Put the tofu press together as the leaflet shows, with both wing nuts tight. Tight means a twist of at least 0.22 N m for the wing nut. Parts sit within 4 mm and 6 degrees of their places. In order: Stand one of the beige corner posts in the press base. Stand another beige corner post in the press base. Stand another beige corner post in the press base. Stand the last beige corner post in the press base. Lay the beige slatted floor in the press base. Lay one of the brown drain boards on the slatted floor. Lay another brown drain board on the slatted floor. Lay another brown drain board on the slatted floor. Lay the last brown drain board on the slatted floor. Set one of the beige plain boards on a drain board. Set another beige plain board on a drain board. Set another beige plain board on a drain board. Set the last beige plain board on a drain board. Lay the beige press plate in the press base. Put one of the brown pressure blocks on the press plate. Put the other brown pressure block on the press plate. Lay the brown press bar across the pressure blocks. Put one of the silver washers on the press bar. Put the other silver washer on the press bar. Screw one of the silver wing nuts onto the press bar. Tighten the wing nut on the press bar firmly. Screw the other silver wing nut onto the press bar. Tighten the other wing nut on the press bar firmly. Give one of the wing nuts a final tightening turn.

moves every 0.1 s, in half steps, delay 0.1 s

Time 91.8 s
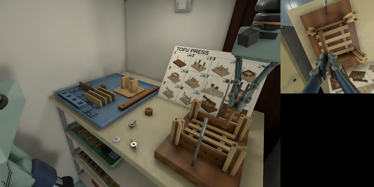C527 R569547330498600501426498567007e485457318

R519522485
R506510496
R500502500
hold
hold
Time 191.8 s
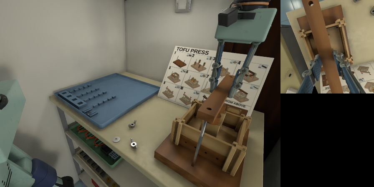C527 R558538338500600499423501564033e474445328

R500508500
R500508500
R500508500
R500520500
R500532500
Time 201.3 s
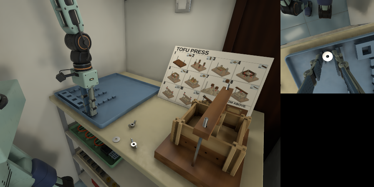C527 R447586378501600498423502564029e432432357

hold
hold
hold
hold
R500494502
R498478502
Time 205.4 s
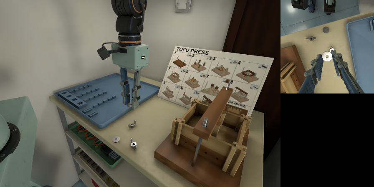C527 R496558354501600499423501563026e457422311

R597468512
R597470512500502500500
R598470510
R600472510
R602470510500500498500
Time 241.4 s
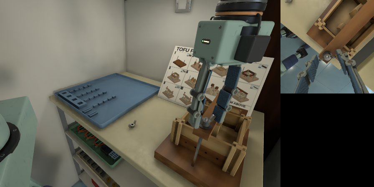C527 R539544312499600500592501539051e467423305

R500498500500392500500
R500498500500392500500
R500500500500392500500
R498500500500392500500
R500500500500390500500
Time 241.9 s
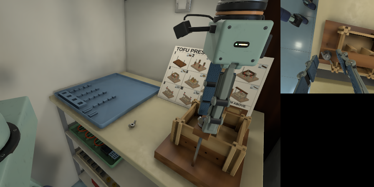C527 R539544313500600499513501599051e468422300

R500500500500390500500
R500500500500392500500
R500500500500392500500
R500502500500390500500
R500502500500390500500
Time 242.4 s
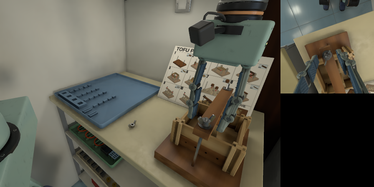C527 R538544313500600499420501560051e470422295

R500500500500392500500
R500500500500392500500
R500500500500390500500
R500500498500392498500
R500500500500392498500
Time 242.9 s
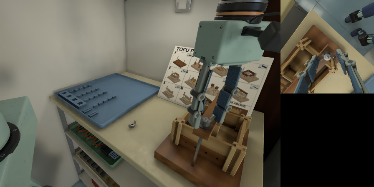C527 R538544313501600500408501461051e471422291

R500500500500392500500
R500500500500392500500
R500500500500390500476
R500500500500392500500e502500492
R500500500500402500500
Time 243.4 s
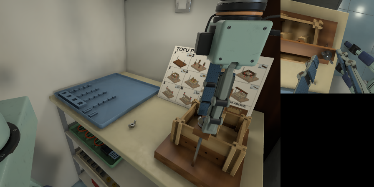C527 R538544312501600501488501401051e472422287

R500500500500440500500
hold
hold
R500500500500500500465
hold
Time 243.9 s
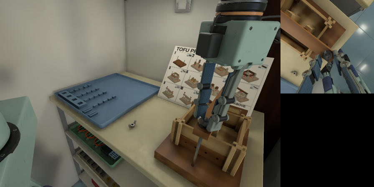C527 R538544312500600501524501403027e473422286

hold
hold
R500500500500512500500
R500500500500552500493
R502500500500590500500
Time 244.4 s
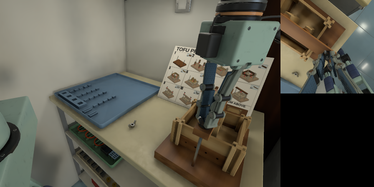C527 R538544312500600501515501401017e473422286

R502500500500606500500
R500500500500610500500
R500500500500610500500
R500500498500610500500
R500500498500608500500
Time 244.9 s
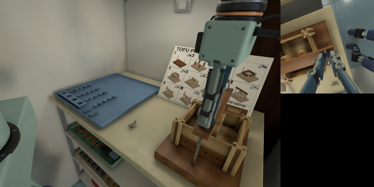C527 R538544312501600501424501435017e471422290

R500500498500608500500
R500500500500610502500
R500500500500610502500
R500500500500608500500
R500500500500608500500
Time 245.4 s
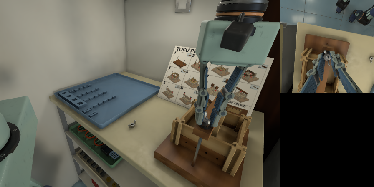C527 R538544313501600500406501533017e470422293

R502500500500610500500
R502500500500610500500
R502500500500608502500
R502500500500608500500
R500500500500610500500
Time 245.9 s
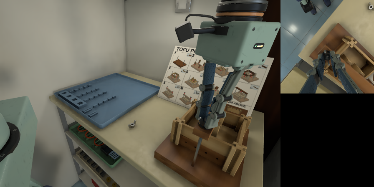C527 R539544313499600499481501598017e469422297

R500500500500610500500
R500500500500608500500
R500500500500608500500e493504524
R500500500500610500500
R500500500500610500500
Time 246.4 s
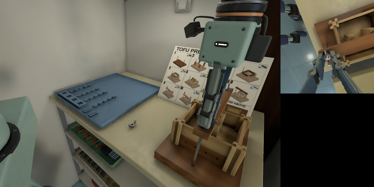C527 R539544312499600500576501565017e468423302

R502500500500610500500
R502500500500610500500
R502500500500608500500
R502500500500608500500
R500500500500610500500
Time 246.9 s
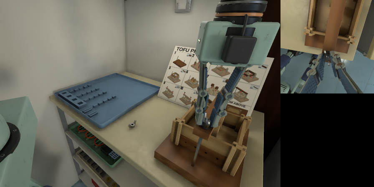C527 R539544312499600501594501467017e466424308

R500500500500608500500
R500500500500608500500
R502500500500598500500
R502500500500558500500
R502500500500518500500
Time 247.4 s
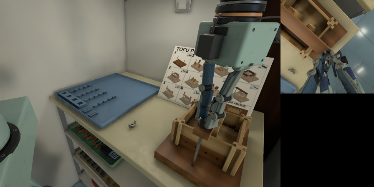C527 R538544312501600502527501404017e465426316

hold
R502500500500500500500
hold
R502500500500498500534
hold
hold
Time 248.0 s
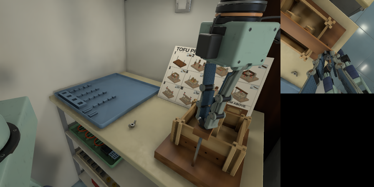C527 R538544312501600502524501403021e465427317

hold
hold
hold
R498500500500490500500
R498500500500450500500
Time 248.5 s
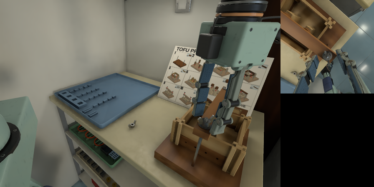C527 R538544312501600502525501403051e465427317

R500500500500410500500
R500500498500394500500
R500500500500390500500
R500500500500390498500
R500498500500392498500
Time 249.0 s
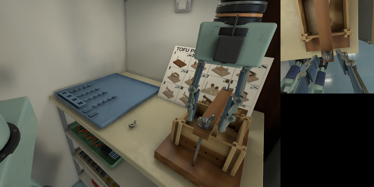C527 R539544312499600501591501458051e466424310

R500498500500392500500
R500500500500390500500
R500502500500390500500
R500500500500392500500
R502498500500392500500
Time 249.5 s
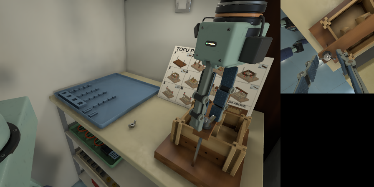C527 R539544312499600500582501558051e468423303

R500500500500392500500
R500500500500392500500
R500500500500390500500
R500500500500390500500
R500500500500392498500
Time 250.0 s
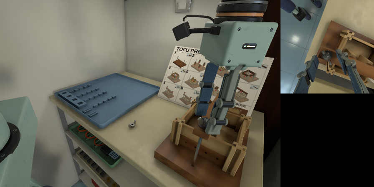C527 R539544313499600499491501600051e469422298

R500500500500392500500
R500500500500392500500
R500500500500390500500
R500500500500390500500
R500500500500392500500
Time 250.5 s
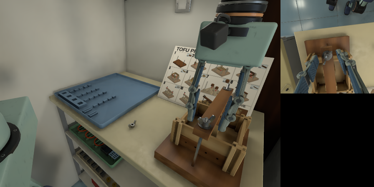C527 R538544313501600499409501542051e470422294

R500500500500392500500
R500500500500392500500
R500500500500390500500e502500492
R500500500500390500500
R500500500500392500500
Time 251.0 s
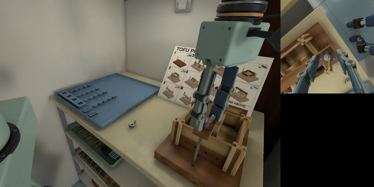C527 R538544312501600500418501443051e472422291

R500500500500390500500
R500500500500392498476
R500500500502392500500
R500500498500402500500
R500500500500442500500
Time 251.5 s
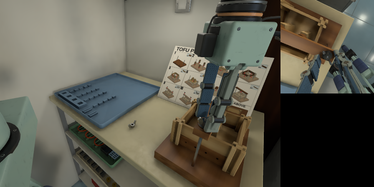C527 R538544312500600501507501400033e473422287

R500500502
hold
R500500500500500500483
hold
hold
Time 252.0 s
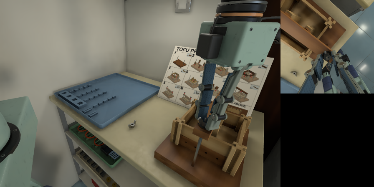C527 R538544312500600501524501403021e473422286

hold
R500500500500512500500
R500500500500552500500
R500500500500590500500
R500500500500608500500
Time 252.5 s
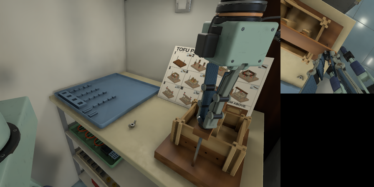C527 R538544312501600501498501400017e473422286

R500500500500610500500
R500500500500610500500
R500500500500610500500
R500500500500610500500
R500500500500608500500
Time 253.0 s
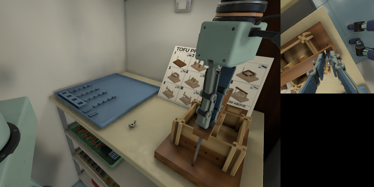C527 R538544312501600500412501452017e471422290

R500500500500608500500
R500500500502610500500
R500500500502610500500
R500500500500608502500
R500500500500610502500
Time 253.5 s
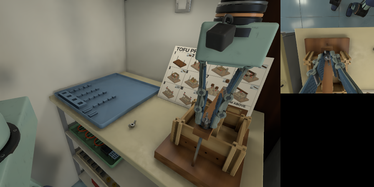C527 R538544313501600500414501552017e470422294

R500500500500610500500
R500500500500610500500e495502522
R502500500500610500500
R502500500500610500500
R502500500500610500500
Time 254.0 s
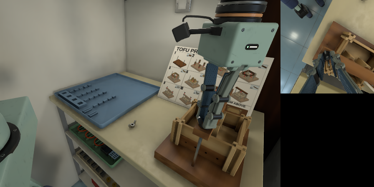C527 R539544313500600499502501600017e469422299

R502500500500608500500
R502500500500608500500
R502500500500610500500
R502500500500608500500
R502500500500608500500
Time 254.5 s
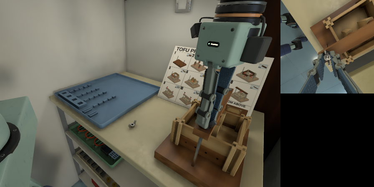C527 R539544312499600500588501548017e468423303

R502500500500610500500
R502500500500610500500
R500500500500610500500
R500500500500610500500e494510536
R500502500500608500500
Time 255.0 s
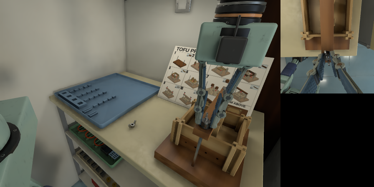C527 R538544312500600502585501448017e466424309

R502500500500608500500
R502500500500600502500
R502500500500558500500
hold
R502500500500502500500
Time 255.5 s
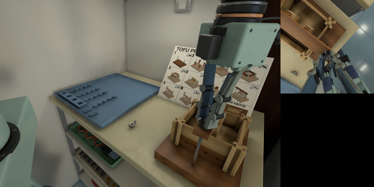C527 R538544312500600502524502403017e465427318

hold
hold
R500500500500498500534
hold
hold
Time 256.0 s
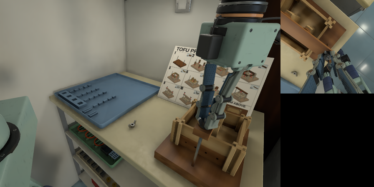C527 R538544312500600502524502403023e465427318

R500500500
hold
hold
R500500500500490500500
R500500500500450498500
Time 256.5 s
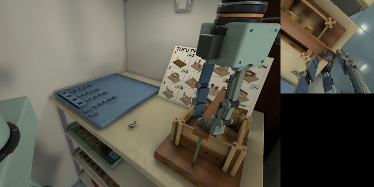C527 R538544312500600502525502403051e465427318

R500500498500410498500
R498500498500394500500
R498500500500392500500
R500500500500390500500
R500500500500392500500
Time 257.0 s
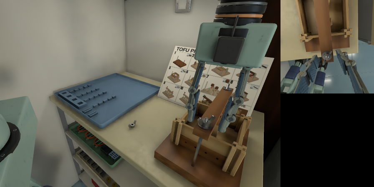C527 R539544312499600501591501458051e466425311

R500500500500392498500
R500500500500392498500
R500500500500392500500
R500500500500390500500
R500500500500390500500
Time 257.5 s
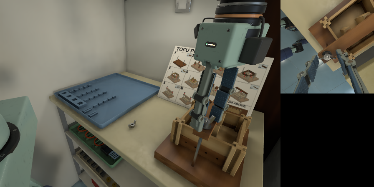C527 R539544312499600500582500557051e468423304

R498500500500402500500
R500500502500444500500
R500500500500482500500
R500500500
hold
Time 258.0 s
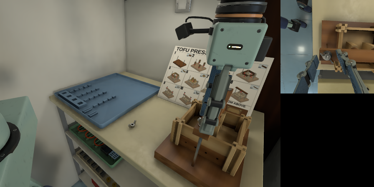C527 R539544312499600500537500593051e468422300

R500494500
R498472502
R491454510500498500484
R470466532500486500500
R451492553500474500500
R447514559498466500500
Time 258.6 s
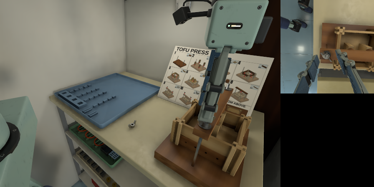C527 R536537316500600500534500594045e463420298

R449526555500466500500
R453532549500466502500
R455532548500466502500
R457534548500464500500
R459536544502464500500
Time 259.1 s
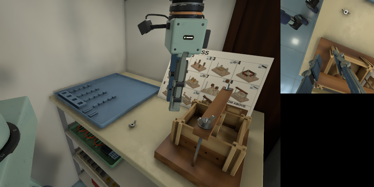C527 R522544331500600499502501600035e460420300

R461536544502466500500
R461534544500466500500
R461536544500466500500
R461538544500466500500
R462538542500466500500
